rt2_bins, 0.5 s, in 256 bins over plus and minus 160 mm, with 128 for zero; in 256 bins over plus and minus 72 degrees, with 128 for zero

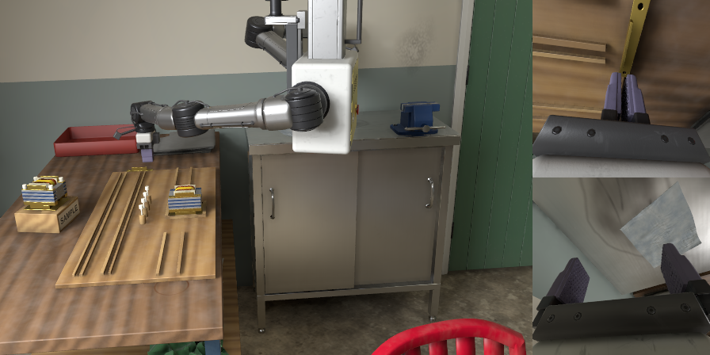R 48 -623 283, 0 0 -100, 0 100 0, 94. L 656 -45 62, 0 0 -100, 24 -97 0, 6. Base. Camera -195 1794 703, 20 -92 -35, -98 -21 -2

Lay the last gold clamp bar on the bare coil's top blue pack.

0 128 128 128 128 128 128 0 127 128 112 127 128 128 207 128 128 128
